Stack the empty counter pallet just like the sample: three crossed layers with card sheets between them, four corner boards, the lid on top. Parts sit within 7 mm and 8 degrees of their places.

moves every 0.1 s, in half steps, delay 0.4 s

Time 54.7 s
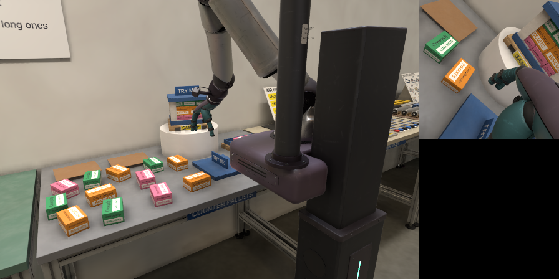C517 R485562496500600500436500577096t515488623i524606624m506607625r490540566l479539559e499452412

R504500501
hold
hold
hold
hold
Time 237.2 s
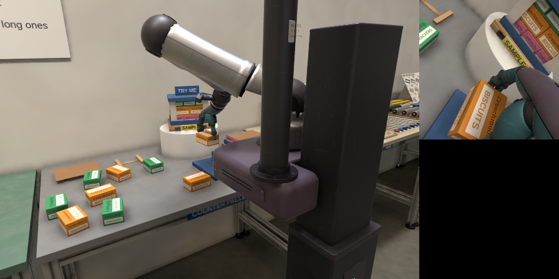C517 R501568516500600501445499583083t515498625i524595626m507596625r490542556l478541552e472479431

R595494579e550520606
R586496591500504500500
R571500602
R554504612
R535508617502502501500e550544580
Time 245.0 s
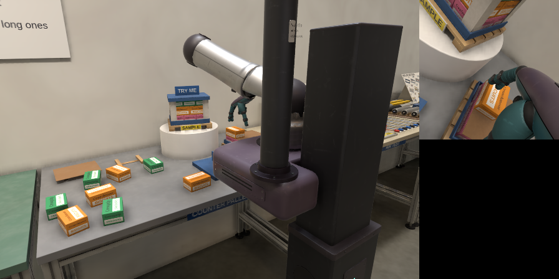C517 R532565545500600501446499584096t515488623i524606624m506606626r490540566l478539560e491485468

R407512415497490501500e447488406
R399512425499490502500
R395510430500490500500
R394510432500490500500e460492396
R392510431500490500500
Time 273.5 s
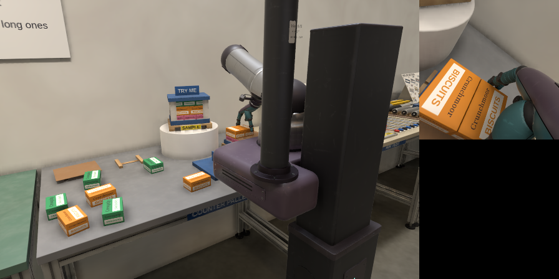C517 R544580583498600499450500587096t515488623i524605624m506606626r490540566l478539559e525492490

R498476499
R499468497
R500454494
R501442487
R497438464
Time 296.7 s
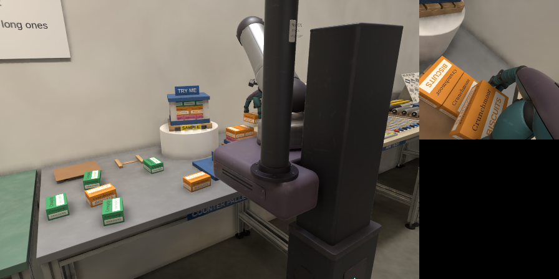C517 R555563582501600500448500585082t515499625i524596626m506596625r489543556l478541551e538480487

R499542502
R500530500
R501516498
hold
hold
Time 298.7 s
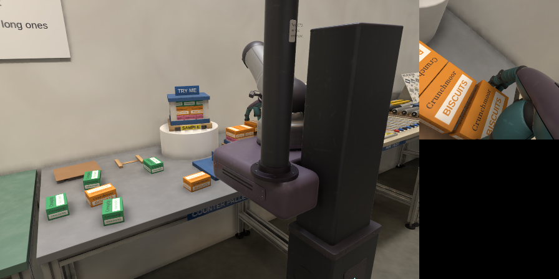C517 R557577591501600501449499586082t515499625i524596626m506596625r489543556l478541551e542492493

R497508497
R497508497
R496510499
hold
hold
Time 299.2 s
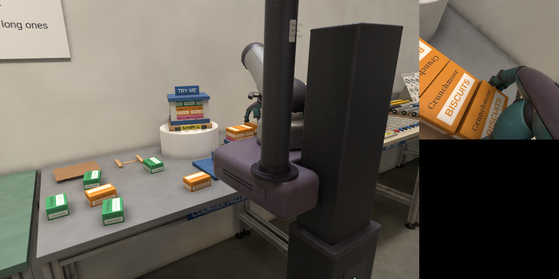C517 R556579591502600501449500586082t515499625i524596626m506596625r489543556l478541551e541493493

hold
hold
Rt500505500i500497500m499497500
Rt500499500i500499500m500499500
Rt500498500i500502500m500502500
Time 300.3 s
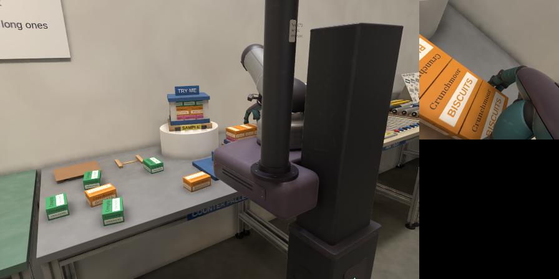C517 R556580591502600501449500586090t515495624i524600626m506599625r489543556l478541551e541494494

Rr500500502
Rl500500502
Rr500500502
Rr500500502l501500502
Rr500500502
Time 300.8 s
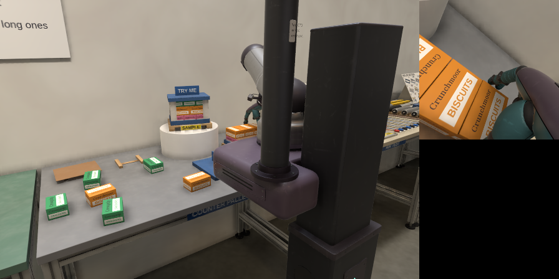C517 R556580591502600501449500586096t515488623i524606624m506606625r490540563l478539557e541494494

Rr500500502
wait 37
R499492497
R501486498
R501476498
R501466498
R500450494
R498438484
R493436458500498500500e484430470
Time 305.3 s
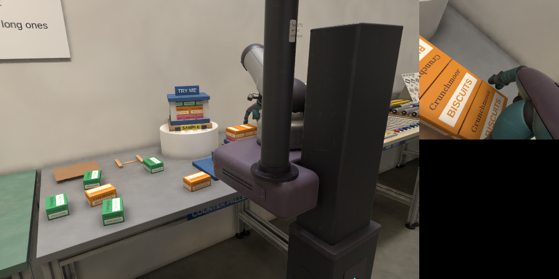C517 R556579591502600501449500586096t515488623i524606624m506606625r490540566l479539559e541494493

R485442429500496500500
R479454401500486500500
R474466382500478500500
R474478376500470500500
R473486375497464501500
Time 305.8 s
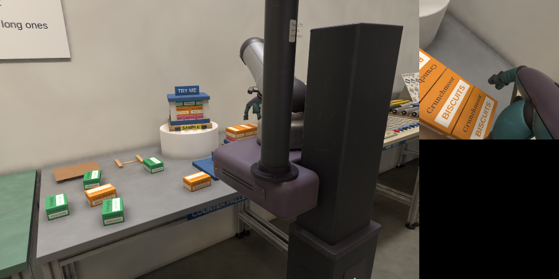C517 R556569588502600501449500586096t515488623i524606624m506606625r490540566l479539559e538483489

R476490376497460501500
R476492378497456501500
R471494383498456499500
R465496387498454499500
R457498392498454499500
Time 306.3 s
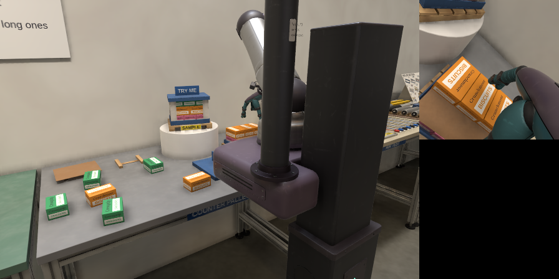C517 R550564566502600501435500576096t515488623i524606624m506607625r490540566l479539559e536465478

R451502396497454501500e501466464
R444504404499454502500
R439506409499452502500
R438506413497452501500
R437506415497454501500
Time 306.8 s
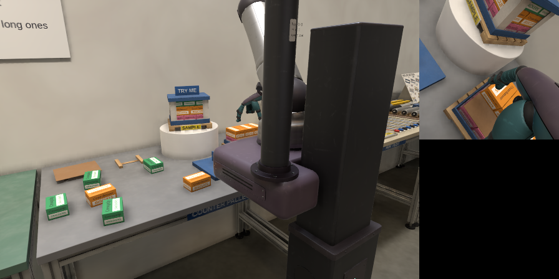C517 R543563543502600501415501553096t515488623i524606624m506607625r490540566l479539559e535456469

R438508417498454499500
R436506418500454500500
R435508420500454500500
R435508420499454502500
R433506419497454501500
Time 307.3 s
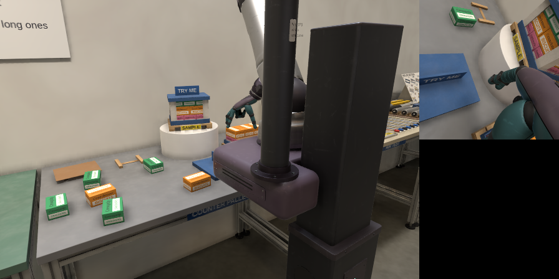C517 R529565524501600501402500520096t515488623i524606624m506607625r490540566l479539559e533451463

R432504417497454501500
R428502415498454499500
R425506412500456500500
R422514409500456500500
R421522406499456502500
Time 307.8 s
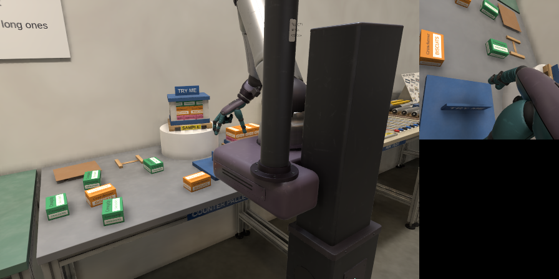C517 R517566510500600501400500491096t515488623i524606624m506607625r490540566l479539559e529449458

R422530404497458501500
R423536407497462501500e471506491
R428540411498466499500
R433544419500472500500
R449552434499480502500
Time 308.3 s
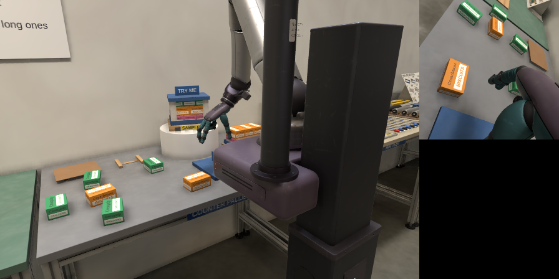C517 R501569492500600501408500461096t515488623i524606624m506607625r490540566l479539559e523447453

R463560453
R481560473
R493554486
R498542495
R503530499
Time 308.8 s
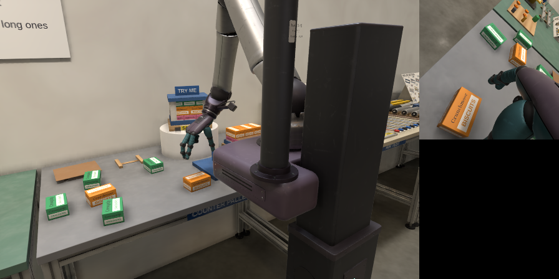C517 R487578476500600500418500443096t515488623i524606624m506607625r490540566l479539559e517451454

R503516499
hold
R503502499
hold
hold
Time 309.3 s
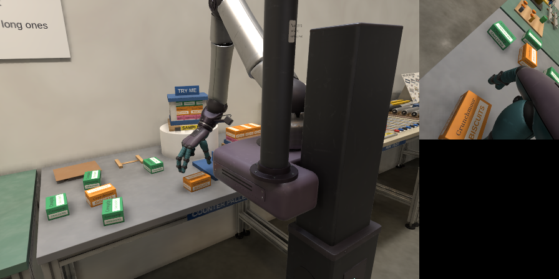C517 R485587474499600499419499442096t515488623i524606624m506607625r490540566l479539559e514456460

hold
hold
hold
R504500501
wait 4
R503504499
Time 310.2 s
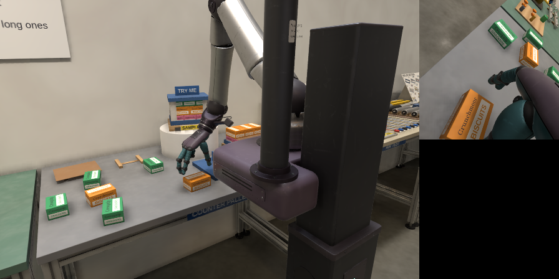C517 R485588474499600499419499442096t515488623i524606624m506607625r490540566l479539559e514456460

R501510498
R501518498
R501524498501500498500
R503530499
R501532498
R500532500
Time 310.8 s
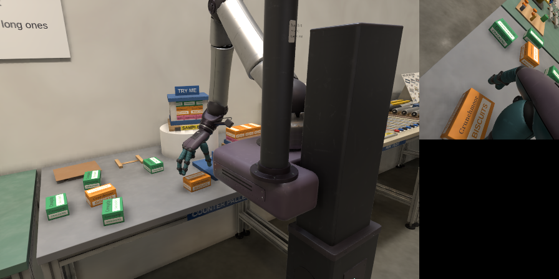C517 R485590474499600500419499442096t515488623i524606624m506607625r490540566l479539559e513457461

R503530499
R503526499502500501500
R503520499
hold
hold
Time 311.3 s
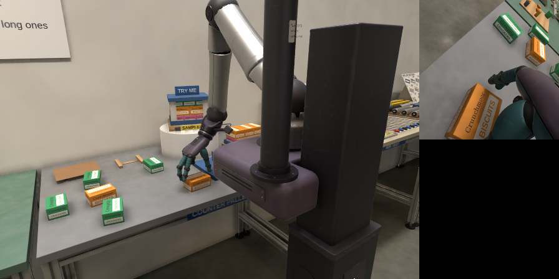C517 R485596474500600500419500442096t515488623i524606624m506607625r490540566l479539559e511462465

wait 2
Rt500510501i500495501m500495500
hold
Rt500508501i500494501m500495500
Rt500506500i500495500m500495500
Rt500506500i500495500m500495500
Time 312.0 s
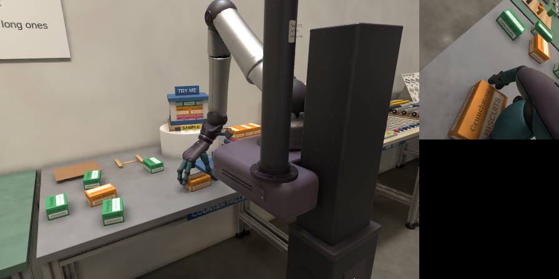C517 R485599474500600500419500442096t515490624i524604625m506605625r490540566l479539559e511463467

Rt500501500i500501500m500495500
Rt500503500i500499500m500499500
Rt500508501i500496501m500498500
Rt500513501i500494501m500496500r500500497l500500498
Rt500515501i499493501m500494500
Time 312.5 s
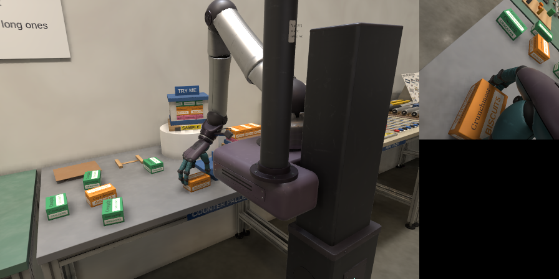C517 R485599474500600500419500442084t515499624i524598625m506598625r490540566l479539559e511463467

Rm500493500r500500497l501500497
Rr500500497
Ri500493501l501501497
Rr500500497
hold
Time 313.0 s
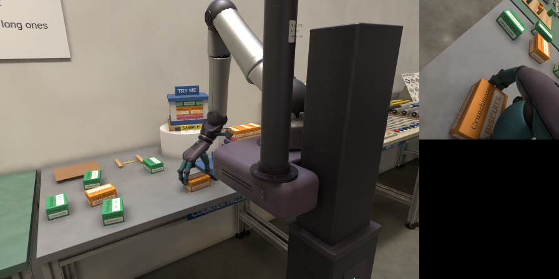C517 R485599474500600500419500442082t515501624i524598625m506598625r490540563l479539557e511463467

Rr500501497l500500498
hold
R501496498
R501490498r500501498l500501499
R501480498
R503470499
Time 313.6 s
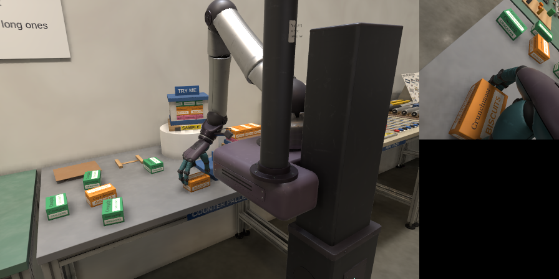C517 R485599474500600500419500442082t515501624i524597625m506598625r490541558l479540553e511463467

R504454500r499501499l500501499
R503436499
R508418507
R517408522
R533410541
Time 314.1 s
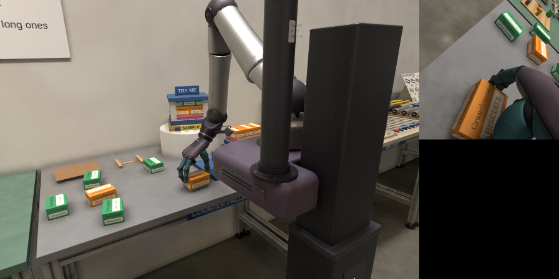C517 R485595474500600501419501442082t515501624i524597625m506598625r490542556l479541552e512460464

R548422562
R562440581e535486503
R571456591498502499500
R574468596
R575474597500504500500
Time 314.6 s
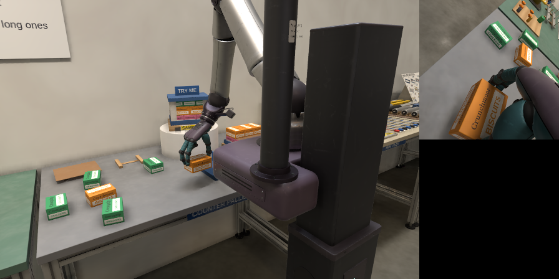C517 R489578479500600501419500442082t515501624i524597625m506598625r490542556l478542551e517451455

R575476597
R575480597501504498500
R575482599501504498500
R574484601500504500500
R572486600500504500500
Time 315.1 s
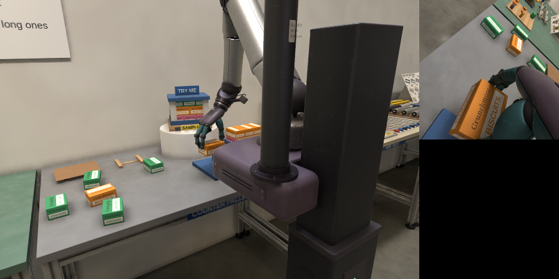C517 R503571498500600500418500443082t515501624i524597625m506598625r490542556l478542551e523452460

R571490602500504500500t502513501i499493501r500501500
R569492603500504500500e536550560
R569492603500504500500
R566494604502504501500
R564496603502504501500
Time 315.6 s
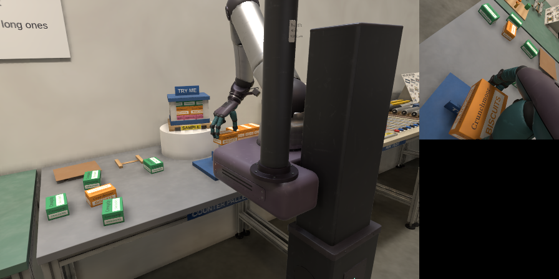C517 R518568519500600500416500445082t515501624i524597625m506598625r490543556l478542551e528460471

R561498602502504501500
R561498602t499513500
R561498602501504498500
R559498599
R552508585
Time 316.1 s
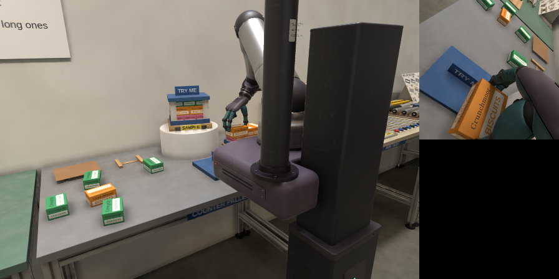C517 R532567540500600500415500448082t516500624i524597625m506597625r490543556l478542551e536473483

R539526563
R525540540
R514546519
R506540507
R502530501
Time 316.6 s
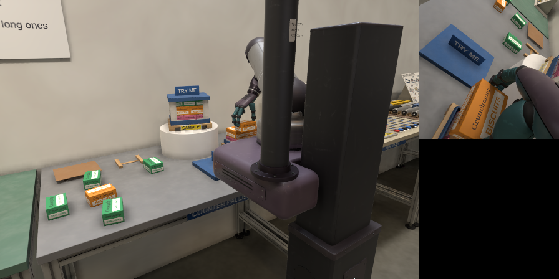C517 R543568559501600500414500449082t515500624i524597625m506597625r490543556l478542551e547493494

R501518498
hold
R499502497
R499500497
hold
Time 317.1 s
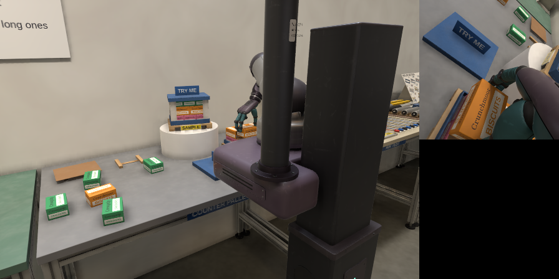C517 R545576561501600500414500449082t515500624i524597625m506597625r490543556l478542551e549502496

hold
hold
hold
R498498495
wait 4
R499500497
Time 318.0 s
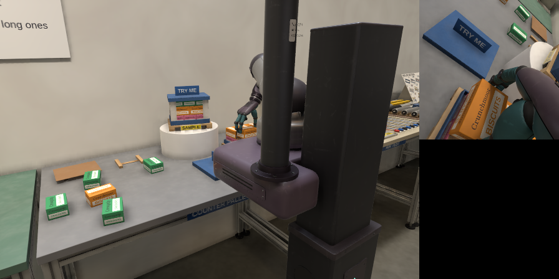C517 R545577561501600500414501449082t515500624i524597625m506597625r490543556l478542551e549502496

R498504499502502501500
R497508501
R497510501
R497510501
R497508501
R497508501
R499506502
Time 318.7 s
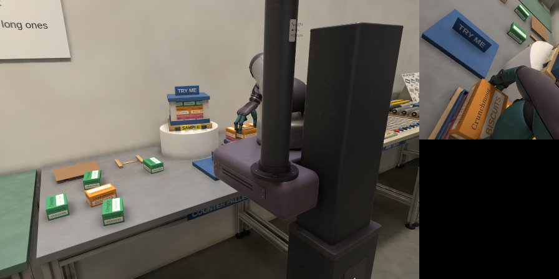C517 R544578562500600501414501450082t515500624i524597625m506597625r490543556l478542551e549502496

R499504502
hold
R499500497
hold
hold
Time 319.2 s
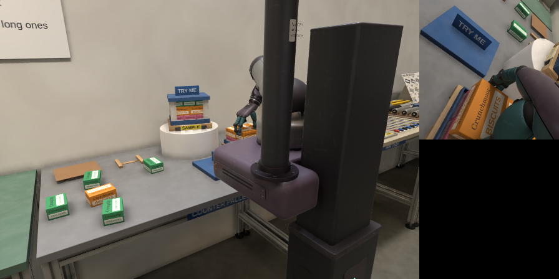C517 R544580563500600501413501450082t515500624i524597625m506597625r490543556l478542551e549505496

hold
Rt500507501i500497501m500497501
Rt501500500i500499500m500499500
Rt500498500i500502500m500502500
Rt500496500i500504500m500504500
Rt500490499i500508499m500509500r500499502l500499501
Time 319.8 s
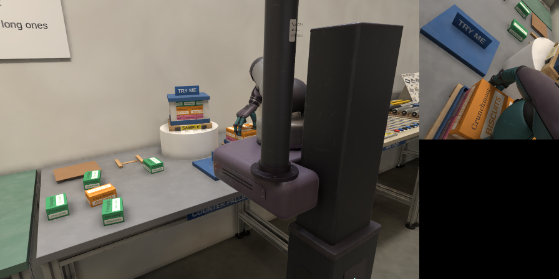C517 R544580563500600501413501450083t515500624i524598625m506598625r490543556l478542551e549505496

Rt500489498m500507500r500500504l500499504
Rt500493499r500499504l500499503
Rl501499505
Rr500497504l500500503
Rr500498504l500500503
